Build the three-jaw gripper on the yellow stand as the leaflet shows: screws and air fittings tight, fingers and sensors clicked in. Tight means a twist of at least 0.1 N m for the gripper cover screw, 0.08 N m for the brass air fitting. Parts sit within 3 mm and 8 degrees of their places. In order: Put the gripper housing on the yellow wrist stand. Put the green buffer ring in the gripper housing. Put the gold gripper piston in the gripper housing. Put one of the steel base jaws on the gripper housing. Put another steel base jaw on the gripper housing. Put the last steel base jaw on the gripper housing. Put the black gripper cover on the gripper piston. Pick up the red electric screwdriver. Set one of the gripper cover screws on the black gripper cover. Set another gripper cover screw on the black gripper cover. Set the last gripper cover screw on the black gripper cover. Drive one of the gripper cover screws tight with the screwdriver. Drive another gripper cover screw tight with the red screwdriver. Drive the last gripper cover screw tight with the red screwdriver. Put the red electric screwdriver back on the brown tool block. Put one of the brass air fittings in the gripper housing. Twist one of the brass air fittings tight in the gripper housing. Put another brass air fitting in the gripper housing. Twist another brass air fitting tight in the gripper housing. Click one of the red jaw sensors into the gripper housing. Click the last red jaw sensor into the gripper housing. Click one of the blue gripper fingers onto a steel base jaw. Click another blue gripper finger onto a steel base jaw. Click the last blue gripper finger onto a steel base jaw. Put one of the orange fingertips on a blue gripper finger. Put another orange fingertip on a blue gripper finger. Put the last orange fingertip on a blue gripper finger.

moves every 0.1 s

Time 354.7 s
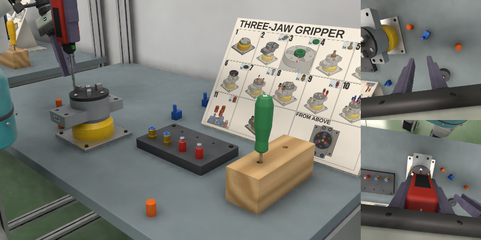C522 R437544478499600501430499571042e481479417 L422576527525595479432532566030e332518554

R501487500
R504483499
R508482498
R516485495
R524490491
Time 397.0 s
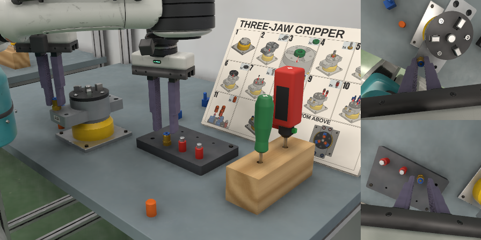C522 R492593458498600500410498544031e503516385 L427580475502600499598498479016e409527546

L500500501500540500500
L500500500501539500500
L500500500501539500500
L500500500500540500500
L500500500500540500500
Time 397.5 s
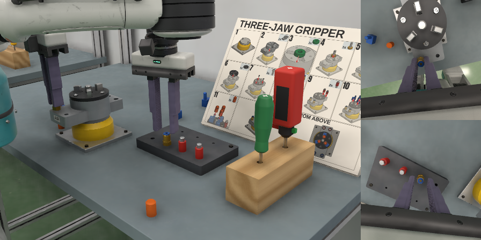C522 R492593458498600500410498544031e503516385 L427580474501600498557498418016e409527546

L500500500500539500500
L500500500500539500500
L500500500500539500500
L500500500500540500500
L500500500500540500500
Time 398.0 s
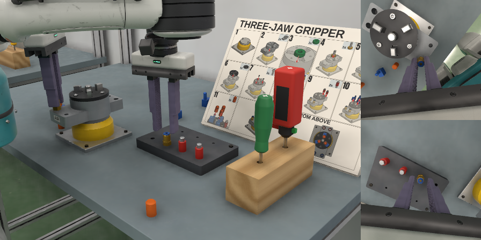C522 R492593458498600500410498544031e503516385 L426580474499600498486498401016e408527547

L500500500500539500500
L500500500500539500500
L500500500500539500500
L500500500501531500500
L500500500501515500500
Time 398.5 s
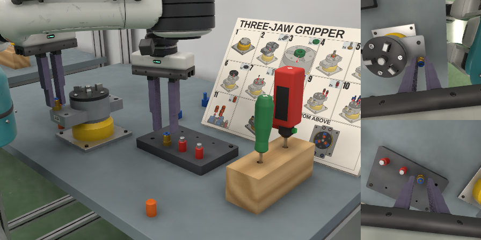C522 R492593458498600500410498544031e503516385 L426580474499600500429499429016e408527547

hold
hold
L500500500500500500515
L500500500500500500510
hold
hold
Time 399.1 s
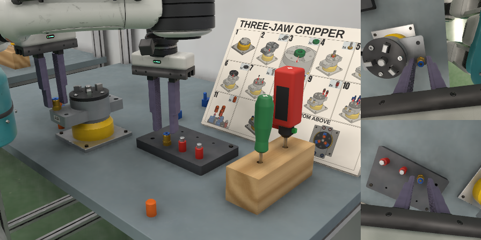C522 R492593458498600500410498544031e503516385 L426580474498600500429499430026e408527547

hold
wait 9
L500500500500493500500
L500500500500481500500
L500500500500472500500
L500500500500469500500
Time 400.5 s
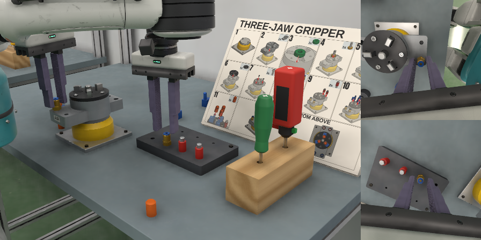C522 R492593458498600500410498544031e503516385 L426580474499600499448499414026e408527547

L500500500500470500500
L500500500500470500500
L500500500500469500500
L500500500500469500500
L500500500500470500500
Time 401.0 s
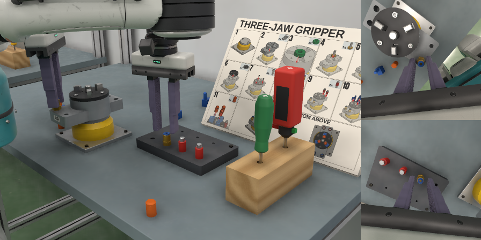C522 R492593458498600500410498544031e503516385 L426580474499600499504499400026e408527546

L500500500500470500500
L500500500500469499500
L500500500500469499500
L500500500500470500500
L500500500500470500500
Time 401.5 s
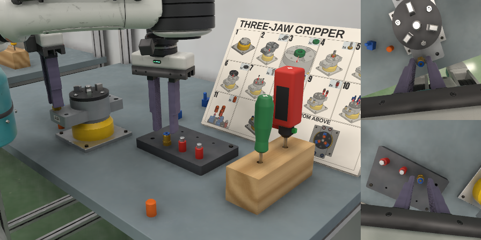C522 R491593458498600500410498544031e503516385 L427580474501600498558498419026e409527546

L500500500500469500500
L500500500499469500500
L500500500499470500500
L500500500500470500500
L500500500500469500500
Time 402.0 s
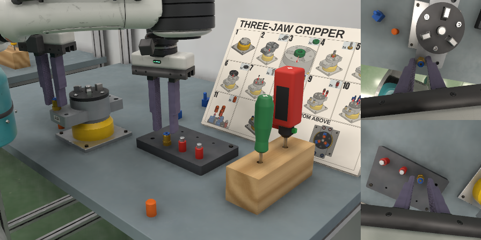C522 R492593458498600500410498544031e503516385 L427580475502600498593498464026e409528546

L500500500500469500500
L499500500500470500500
L499500500500470500500
L500500500500469500500
L500500500500469500500
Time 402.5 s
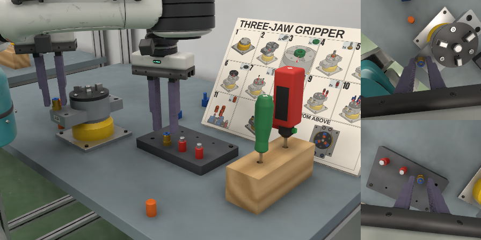C522 R492593458498600500410498544031e503516385 L427580475503600500598497521026e409528546

L500500500500470500500
L500500500500470500500
L500500500500469500500
L500500500500476500500
L500500499499489500500
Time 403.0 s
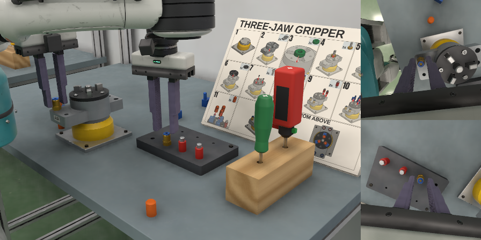C522 R492593458498600500410498544031e503516385 L427580476503600501573497569026e409529546

hold
L500500500500500500500
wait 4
L500500500500500500493
hold
hold
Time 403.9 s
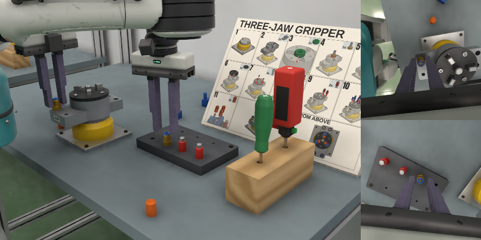C522 R492593458498600500410498544031e503516385 L427580476503600501571498570019e409529546

L500500500500500500493
L500500500500500500493
L500500500
hold
L500500500500500500494
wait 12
L500500500500509500500
L500500500500525500500
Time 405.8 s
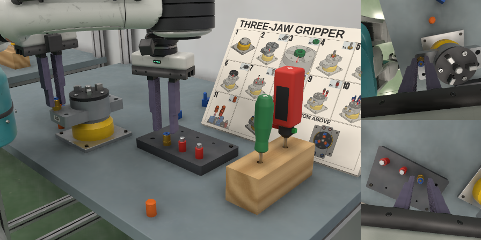C522 R492593458498600500410498544031e503516385 L427580476503600501575498567016e409529546

L500500500500536500500
L500500500500539500500
L500500500501539500500
L500500500501540500500
L500500500500540500500
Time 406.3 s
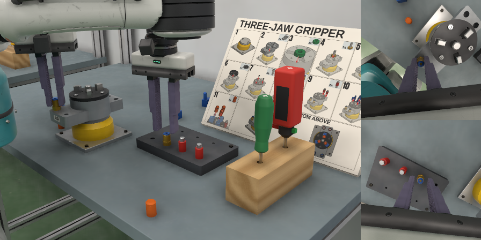C522 R492593458498600500410498544031e503516385 L427580475502600500600498501016e409528546

L500500500500539500500
L500500500500539500500
L500500500500540500500
L500500500500540500500
L500500500500539500500
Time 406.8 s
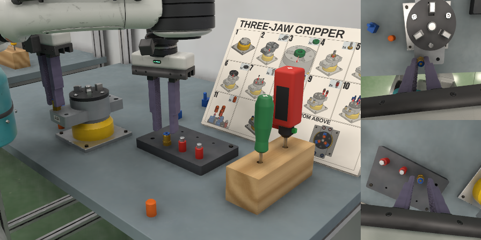C522 R492593458498600500410498544031e503516385 L427580474501600498574498433016e408528546

L500500500501539500500
L500500500501539500500
L500500500500540500500
L500500500500540500500
L500500500500539500500
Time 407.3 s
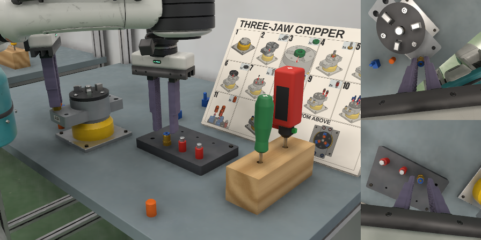C522 R492593458498600500410498544031e503516385 L426580474500600498508498400016e408528547

L500500500500539501500
L500500500501540500500
L500500500501540500500
L500500500500539500500
L500500500500530500500
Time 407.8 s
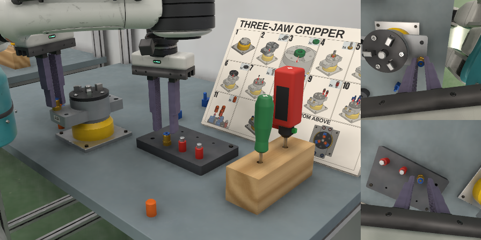C522 R492593458498600500410498544031e503516385 L426580474499600499439499421016e408528547

L500500500500515500500
hold
hold
L500500500500500500515
L500500500500500500510
hold
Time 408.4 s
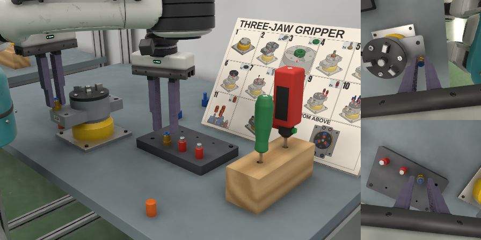C522 R492593458498600500410498544031e503516385 L426580474499600500429499430017e408528547

hold
hold
hold
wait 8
L500500500500493500500
L500500500500481500500
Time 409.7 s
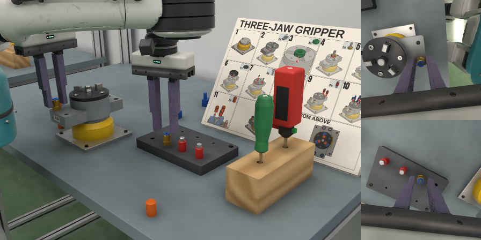C522 R492593458498600500410498544031e503516385 L426580474499600500432499427026e408528547

L500500500500472500500
L500500500500470500500
L500500500500470500500
L500500500500469500500
L500500500500469500500
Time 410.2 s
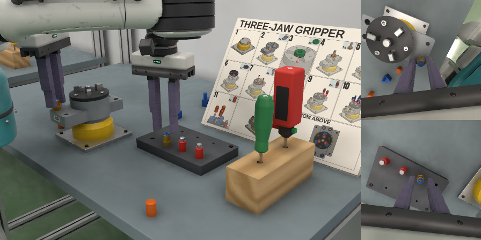C522 R492593458498600500410498544031e503516385 L426580474499600499480499402026e408528547

L500500500500469500500
L500500500500470500500
L500500500500470500500
L500500500500469499500
L500500500500469499500
